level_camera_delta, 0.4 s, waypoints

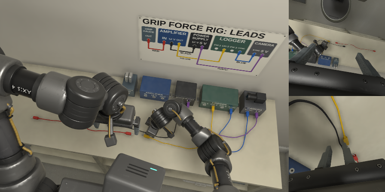R 26 1188 444, -20 97 10, -44 0 -90, 28. L -85 689 266, 0 100 0, -98 0 18, 110. Base. Camera 1235, 0 88 47, 100 1 0

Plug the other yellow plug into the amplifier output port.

R482503479497494495495 L500500500 B500500500
